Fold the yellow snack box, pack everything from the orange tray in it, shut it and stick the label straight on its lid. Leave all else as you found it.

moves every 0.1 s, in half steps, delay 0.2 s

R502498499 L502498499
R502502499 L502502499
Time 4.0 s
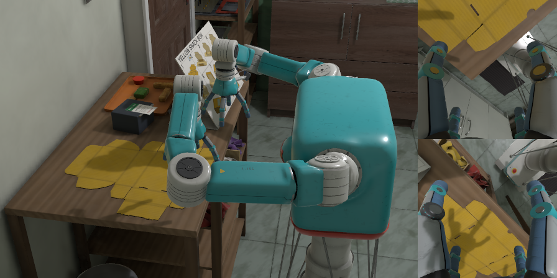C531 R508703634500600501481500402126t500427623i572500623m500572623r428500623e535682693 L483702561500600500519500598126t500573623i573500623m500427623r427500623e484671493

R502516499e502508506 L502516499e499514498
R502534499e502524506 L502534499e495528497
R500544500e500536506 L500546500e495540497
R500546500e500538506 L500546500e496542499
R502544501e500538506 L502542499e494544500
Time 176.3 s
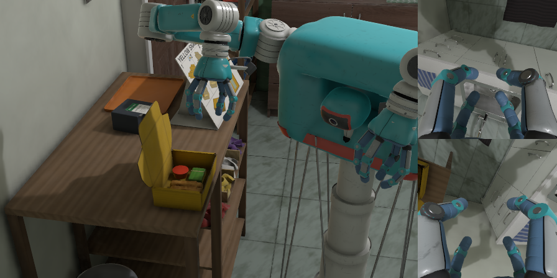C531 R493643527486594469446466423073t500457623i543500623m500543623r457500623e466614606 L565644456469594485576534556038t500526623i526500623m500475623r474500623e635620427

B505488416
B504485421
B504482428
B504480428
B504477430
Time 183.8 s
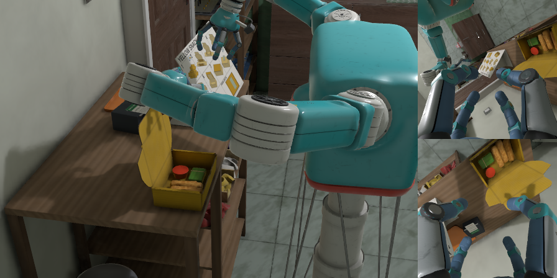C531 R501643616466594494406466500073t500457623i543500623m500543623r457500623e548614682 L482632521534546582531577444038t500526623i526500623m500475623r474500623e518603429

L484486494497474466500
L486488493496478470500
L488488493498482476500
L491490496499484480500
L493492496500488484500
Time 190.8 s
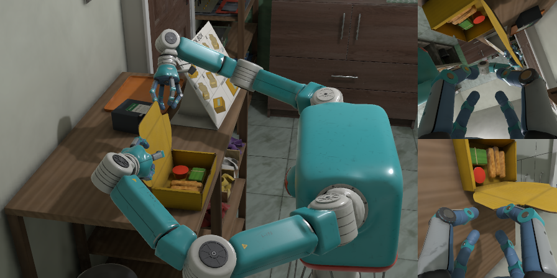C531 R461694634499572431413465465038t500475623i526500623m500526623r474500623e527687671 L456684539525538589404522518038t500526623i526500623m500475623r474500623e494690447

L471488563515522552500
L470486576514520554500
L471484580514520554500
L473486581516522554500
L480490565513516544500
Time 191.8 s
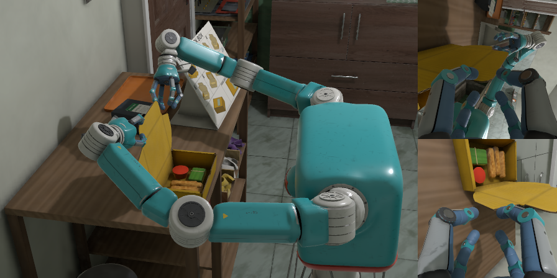C531 R462694634499572431413465465038t500475623i526500623m500526623r474500623e527687671 L445681565525537589427447543038t500526623i526500623m500475623r474500623e485687477

R504518476500498502500 L515512535
R504522474t500505500i495500500m500495500r506500500 L520516544500500502500t500495500i495500500m500505500r505500500
R504522474t500506500i494500500m500495500r506500500 L519514541501500504500t500495500i494500500m500505500r505500500
R504522474500500502500t500506500i494500500m500495500r506500500 L516506523502500510500t500495500i494500500m500505500r505500500
R504520476t500506500i495500500m500495500r506500500 L512500507504500515500t500495500i494500500m500505500r505500500
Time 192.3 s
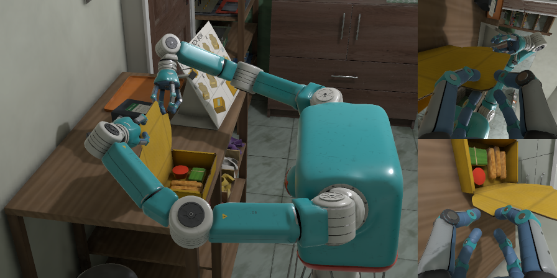C531 R462698630499572431414464464028t500480623i521500623m500521623r480500624e528691671 L448684573525538589427447543027t500520623i521500623m500479623r479500623e485690480

R504512484t500506500i494500500m500494500r506500500 L512496497504498517500t500495500i494500500m500505500r506500500
Rt500506500i494500500m500494500r506500500 L512496497504498522500t500495500i494500500m500505500r506500500
Rt500500499i494500499m500494499r507500499 L515498496507500533500t500499500i494500500m500505500r506500500
Ri493500499m500494499r507500499 L519502495509500543500i494500500m500505500r506500500
Ri499500499m500495499r506500499 L521504495509500551500i493500500m500506500r506500500
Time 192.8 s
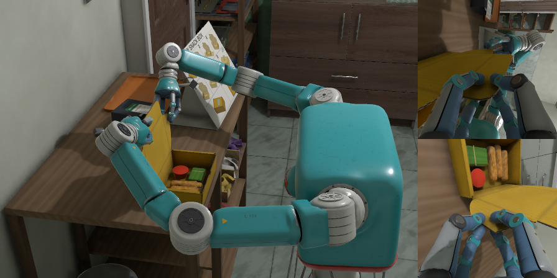C531 R462702626498572431414464464012t500488624i514500624m500513624r489500624e528693672 L450684574517538591437434540013t500513624i512500624m500486623r487500624e485692474

Rt500499500i499500499m500495500r501500499 L524504496510500555500i497500499m500501499r506500499
Rm500496500 L524506496510500555500t500497499i497500498m500502499r505500499
Rm500495500r500500499 L522510496510500555500t500487494i482500489m500516491r515500491
Rt500504498i490500496m500493496r509500496 L520516497510500555500t500477486i470500477m500529479r527500478
Rt500514492i476500485m500479485r523500485 L518522497510500555500t500470479i463500465m500536468r533500467
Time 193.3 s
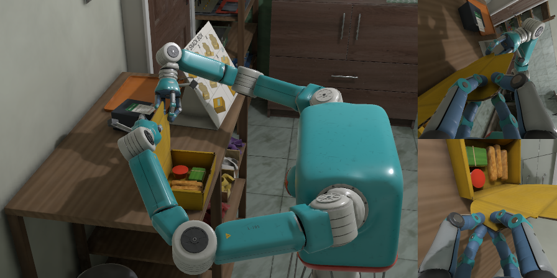C531 R462702626498572431414464464008t500486623i515500624m500507624r491500624e528693672 L456685573500533594476408532013t500516624i509500624m500489623r494500624e488698464

Rt500522485i465500473m500469472r534500472 L514528497510500555500t500472480
Rt500521484i464500468m500467468r535500467 L512532497508500556500i464500466r531500469
R500496502t500519485i466500470 L508534498508500554500t500476482r532500469
Rt500519487i467500471 L505538497507500552500t500477483m500533470e514540482
L500544498507500552500e515544486
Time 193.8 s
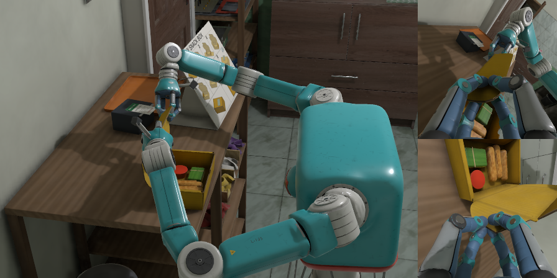C531 R462702626498572431414463464000t500492620i510500622m500505622r494500623e528693672 L460689572486518597527406521004t500511622i507500623m500493622r495500622e491706457

L494550500507498552500e516552492
L492554500509498551500
Rt500516488i470500475m500470472r532500471 L491556498506500546500
Rt500517487i469500473m500468470r533500469 L491546498500500525500
Rt500518486i468501472m500467468r534500467
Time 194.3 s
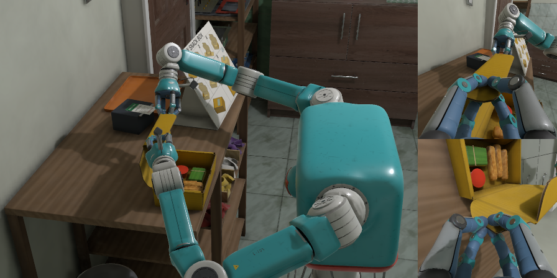C531 R462702626498573431414464464000t500492620i510500622m500505622r494500622e528694672 L460695572481497598571431512002t500509621i509500624m500494622r495500622e495719456

Rt500518487i468501472
Rt500516489i470501476m500469472r532501471
Rt500518487i468501472m500467467r534501467 L498528499t500483489i468500476m500525480r527500478
Ri468501472r534501467 L501520498491500473500t500494497i488500494m500510495r510500494
Rt500513492i474501480m500472476r529501476 L505508495489502457500t500501500i501500500m500499500r499500500
Rt500511493i476501483m500475479r527501479 L506496492487502448500t500502500i502500500m500498500r498500500
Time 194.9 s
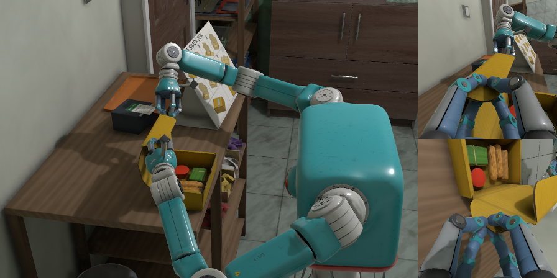C531 R462702626498572431414464464000t500492620i510500622m500505622r494500622e528694672 L460696572481494598577437511002t500509621i510500624m500494622r495500623e495719455

Rt500512493i475501482m500473477r528501477 L503482489485500442500t500503500i502500499m500498499r497500500
Rt500511493i477501483m500474479r527501478 L498468484486500439500t500504499i501500498m500497499r497500499
Rt500514491i473502480m500471475r530501475 L496462476488500437500t500514500i511500497m500487500r484500499
Rt500516489i471501476m500468470r532501470 L496458460486500439500t500517501i514500497m500484501r482500500
Rt500511493i477502483m500474478r527502478 L494454444487500441500i513500497r486500500
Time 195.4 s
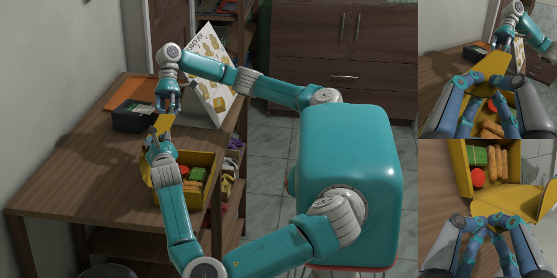C531 R462702626498572431414464464001t500491620i510500622m500506622r494500623e528693672 L460692570485514598540410519011t500515622i516500625m500490622r490500623e492707453

Ri477502483r527502478 L486452429489500443500t500504501i505500500
Ri477502483r527502478 L480458423487500443500t500498500i500500501r498500500
Ri477502484r527502478 L478476438478496448500i498500501
Ri477502484r527502478 L475494461469494452500t500498500m500499500
Ri477502484m499474478r527502478 L472506472465494453500
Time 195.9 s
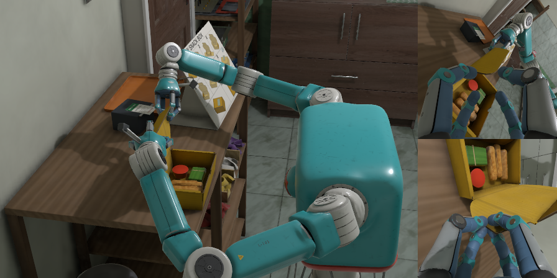C531 R462702626498573431414464464001t500491620i510500622m500506622r494500622e528693672 L456682553496532595488406531039t500527623i527500623m500475623r474500623e494695447

Ri477502484m499474478r527502477 L468512473463494454500
Ri477502484m499474478r527502477 L466514474464494456500
Ri477503484m499474478r528502477 L469514477464494456500
Ri477503484m499474478r528502477 L473516482464494456500
Ri477503484m499474478r528502477 L478524493466494457500
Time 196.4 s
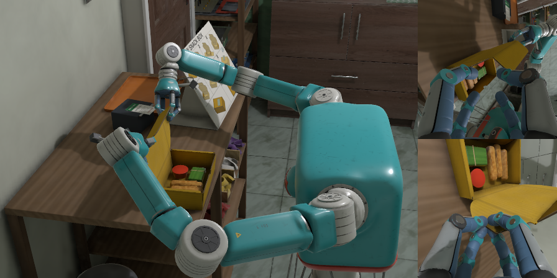C531 R462702626498573431414464464001t500491620i510500622m500506622r494500622e528693672 L448686544511560579449435556038t500526623i526500623m500474623r474500623e490682458

Rt500511494i477503485m499474478r528502478 L495546522479496474500
Ri477503485m499474478r528503478 L509562543492498492500
Ri477503484m499473477r528503477 L510544532
Ri477503484m499473478r528503477 L505512513
Ri478503484m499473477r528503477
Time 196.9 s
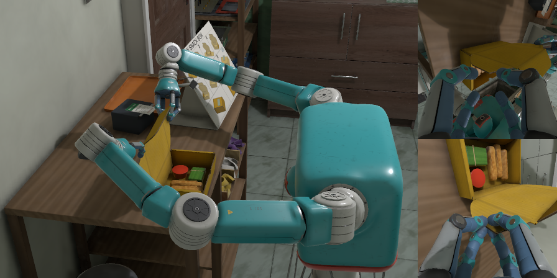C531 R462702626498573431414464464001t500491621i510500622m500506622r494500623e528693672 L446697548525570567434462565038t500526623i526500623m500474623r474500623e487682470

Ri478503485m499473478r528503477
Ri478503485m499473478r528503477 L502500500t500496500i496500500m500504500r503500500
R502496500499498502500i478503485m499473478r528503477 L508508508t500495500r504500500
R501496498i478503485m499473478r528503477 L515516517500498502500t500495500i496500500m500505500
R501496498500498502500i478504485m499473478r528503477 L516522521500496502500t500495500i495500500m500505500r504500500
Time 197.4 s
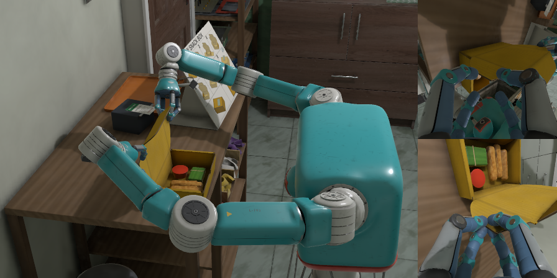C531 R462702626498573431414463464001t500491621i510500622m500506622r494500622e528693672 L446699549524570567434461564035t500524623i525500623m500476623r476500623e487683470

R501496498501498504500i478504485m499473477r528503476 L515522519500494502500t500495500m500505500r504500500
R507496496501508504500i478504485m499473477r528503476 L515512511499488504500t500495500i495500500m500505500
R512494497502518501500i478504485m499473477r528503476 L516500504497482505500t500495500i495500500m500505500r504500500
R515494496502522501500i478504485m499473477r528503476 L518494499497478503500t500495500i495500500m500505500r504500500
R515494494502524501500i478504485m499473477r528503476 L518496499499474502500t500495500i495500500m500505500r504500500
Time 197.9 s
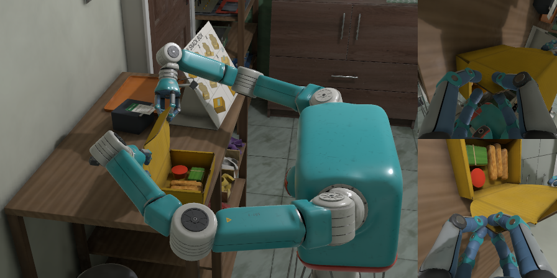C531 R463702625493573432413462468001t500491621i510500622m500506622r494500622e530694674 L450704553516571568430460558018t500515623i518500623m500484623r481500623e487685465

R518496491504536501500t500510494i478504485m499473477r528503476 L521496503497462503500t500495500i495500500m500505500r504500500
R523494486505550503500t500513492i475504482m499470473r531503472 L526494506495450503500t500500499i495500500m500505500r504500500
R527494483505558503500t500515490i472503478m499468468r534503468e549486539 L531492508495444503500t500501500i500500499m500505500r504500501
R527494483504560501500t500517488i469503474m499466465r535503464e543474532 L531494508495442503500t500502500i501500499m500506500r504500500
R524494481504560501500i469503474m499466465r535503464 L530496511495440503500i500500499m500506499
